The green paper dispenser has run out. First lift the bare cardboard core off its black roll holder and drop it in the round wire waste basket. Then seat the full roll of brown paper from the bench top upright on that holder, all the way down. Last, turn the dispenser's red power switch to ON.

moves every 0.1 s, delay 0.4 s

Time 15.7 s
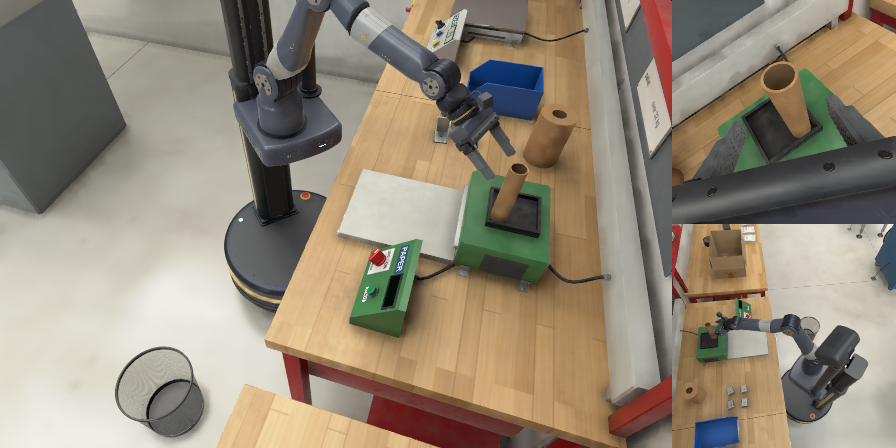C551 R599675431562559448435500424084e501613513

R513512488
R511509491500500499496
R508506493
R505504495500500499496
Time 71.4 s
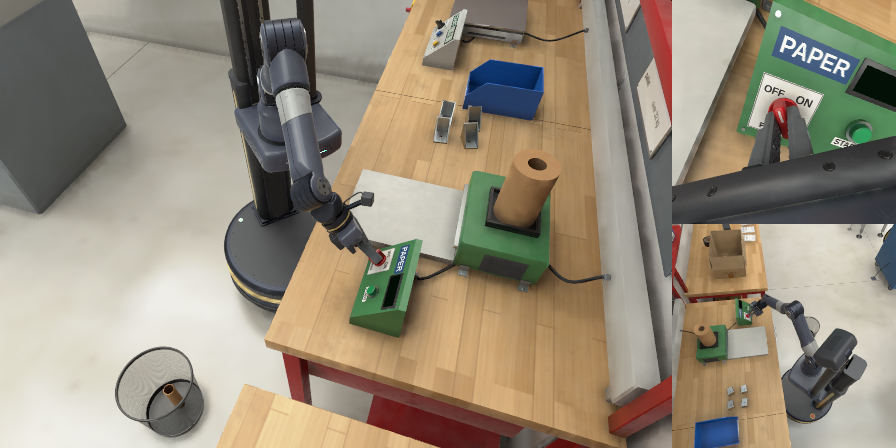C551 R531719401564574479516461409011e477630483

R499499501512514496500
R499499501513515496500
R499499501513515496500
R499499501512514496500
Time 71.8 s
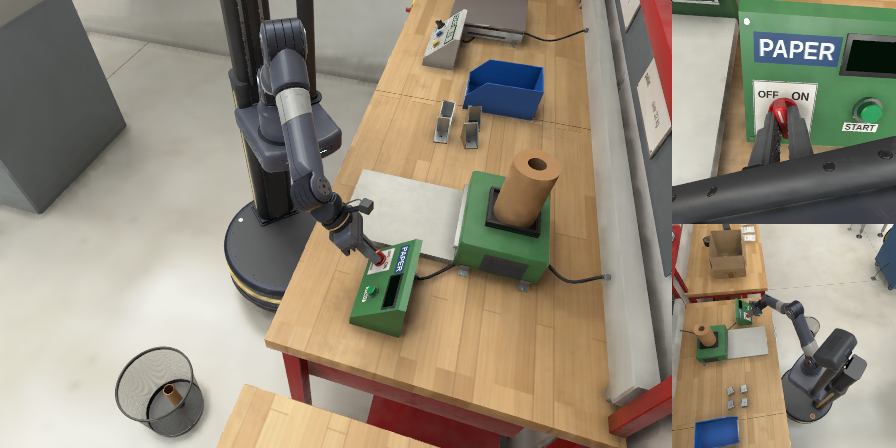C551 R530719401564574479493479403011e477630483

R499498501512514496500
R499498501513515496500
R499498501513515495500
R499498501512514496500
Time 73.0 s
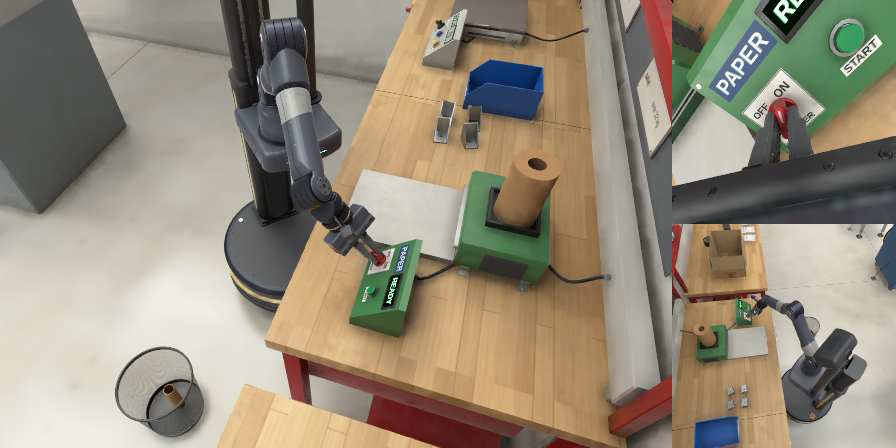C551 R531719401564574479434539435011e477630483

R499498500502502499500
hold
R499498500500500499500
hold
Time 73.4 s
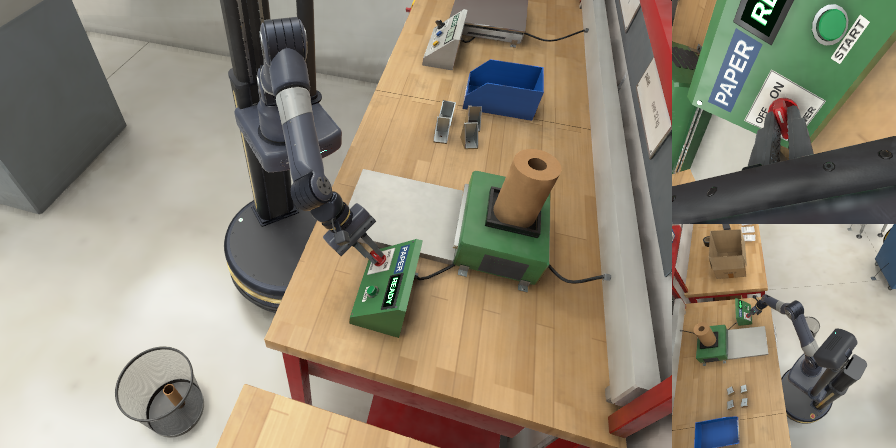C551 R531719401564574479429547448011e477630483

hold
R499498500500500500522
hold
R499499501
hold
R499499501500500499506
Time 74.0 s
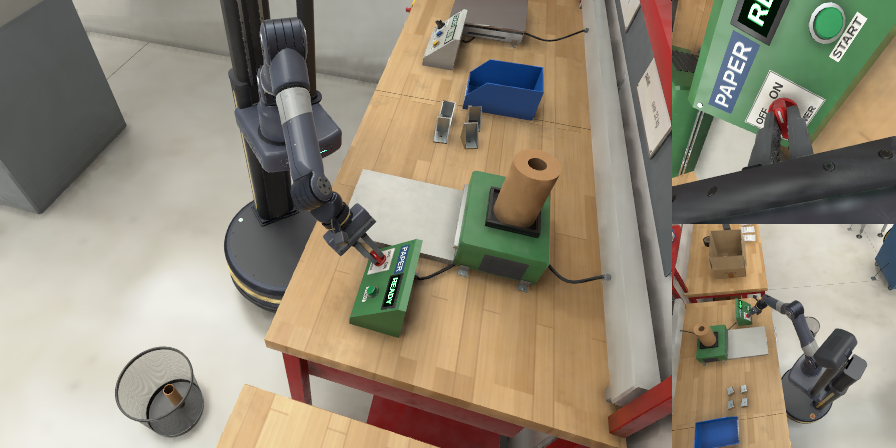C551 R531718401564574479428547449015e477630483

R497496502
R494493503500500500510
R490488504
R486485505500500500517
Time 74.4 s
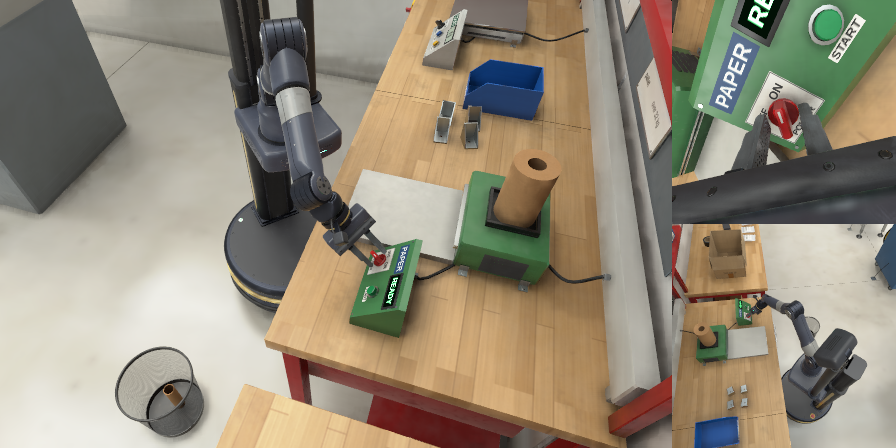C551 R530718401564574479428547449037e477630483

R482481506
R480478507500499500522
R480477507
R480477507500500500522
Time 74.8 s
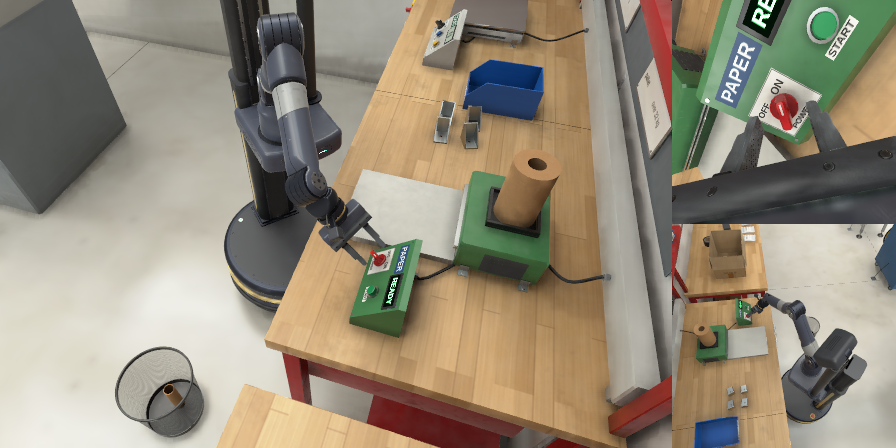C551 R527715402564574479428548449053e476628485

R479476507
R479477506500500500517
R482480506
R485483506500500500506
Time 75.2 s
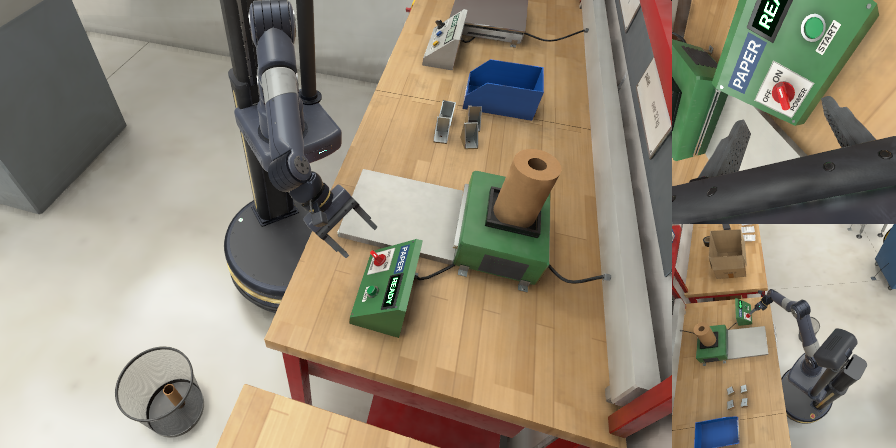C551 R519706405564574480429548448083e471623490

R489486505
R492491503
R496495501
R499498501
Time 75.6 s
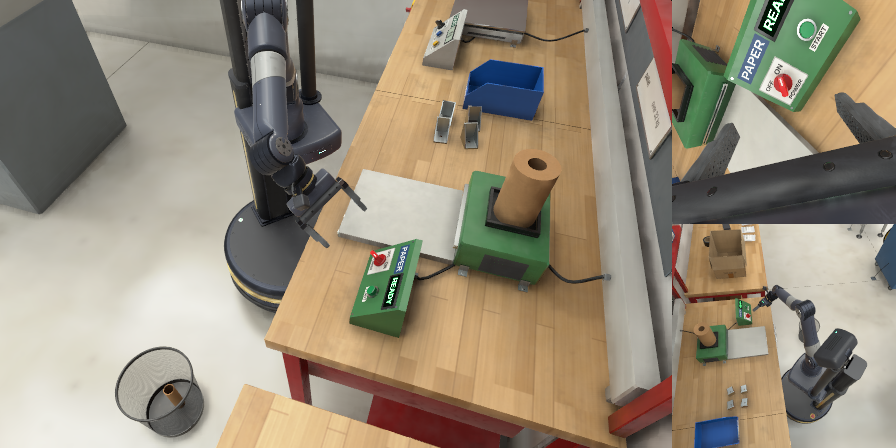C551 R510696407564574479429548448110e467618497

hold
hold
hold
hold
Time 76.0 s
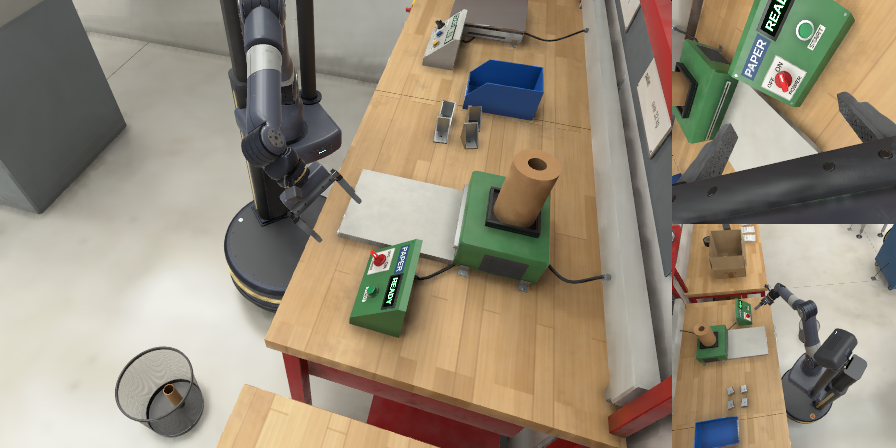C551 R508693408564574479429548448110e466617498

hold
hold
hold
hold
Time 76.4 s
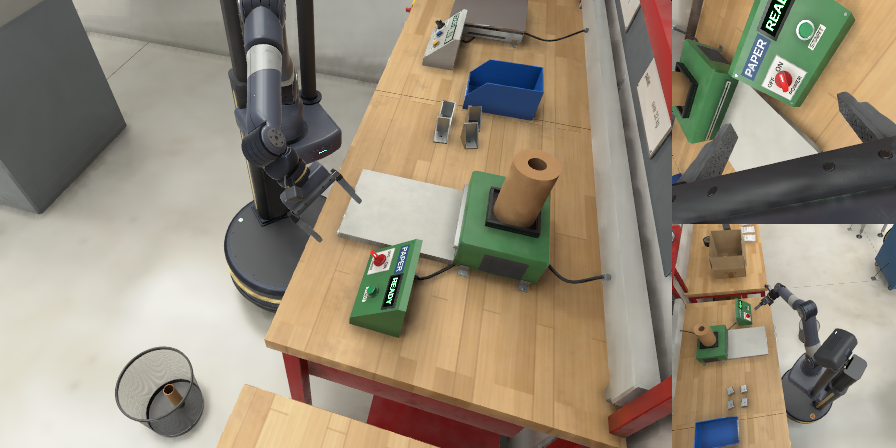C551 R508693408564574479429548448110e466617498

hold
hold
hold
hold
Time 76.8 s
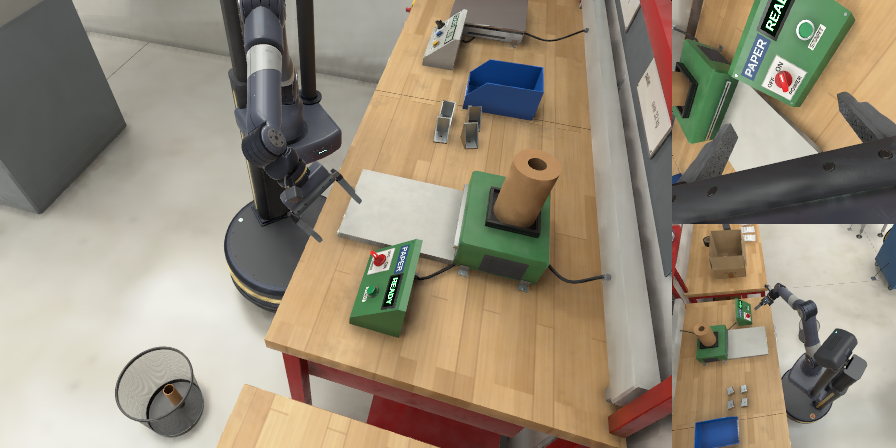C551 R508693408564574479429548448110e466617498

done
